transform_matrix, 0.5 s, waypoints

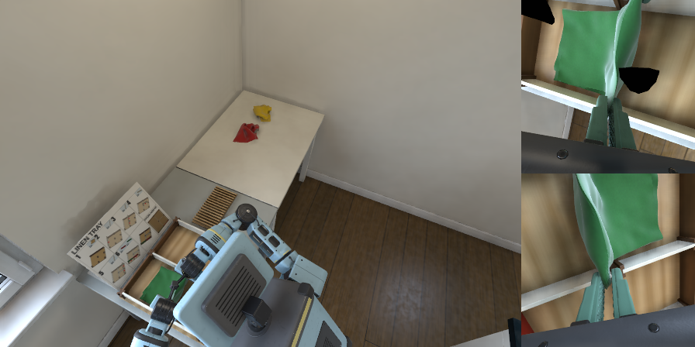R 519 -57 950, 33 0 -94, 94 4 33, 11. L 515 73 949, 33 -21 -92, -94 -4 -33, 4. Base. Camera 76 219 2191, 26 -59 -77, -90 -44 4
right matrix: -0.034 0.943 0.332 0.519 0.999 0.038 -0.005 -0.057 -0.017 0.332 -0.943 0.950; gripper: 0.011
left matrix: -0.037 -0.943 0.330 0.515 -0.977 -0.036 -0.211 0.073 0.211 -0.330 -0.920 0.949; gripper: 0.004
base: 0.000 0.000 0.000

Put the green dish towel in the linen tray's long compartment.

right matrix: -0.040 0.925 0.379 0.456 0.999 0.045 -0.005 -0.059 -0.022 0.378 -0.926 0.876; gripper: 0.005
left matrix: -0.041 -0.925 0.378 0.451 -0.976 -0.044 -0.213 0.070 0.213 -0.378 -0.901 0.877; gripper: 0.006
